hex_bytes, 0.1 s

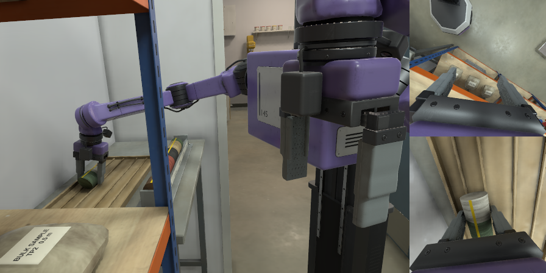R -393 369 887, -17 99 1, 98 17 -9, 57. L 115 133 270, 0 100 0, 33 0 -94, 94. Base. Camera 403, -1 27 96, 100 5 0

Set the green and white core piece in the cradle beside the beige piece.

7FE7FB7FB7A47FF803653800800800800800800000800800800
